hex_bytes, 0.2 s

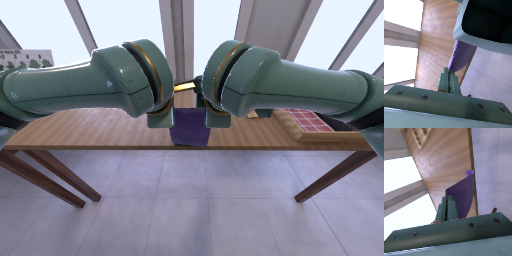R 50 208 310, -4 69 72, -3 72 -69, 2. L -61 206 308, 3 69 72, 4 72 -69, 2. Base. Head 0 42. Camera 448, 0 67 74, 100 0 0

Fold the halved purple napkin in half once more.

7F479172A76D7F77FCFFE80D78573575B7F97FBFFE800800800800800
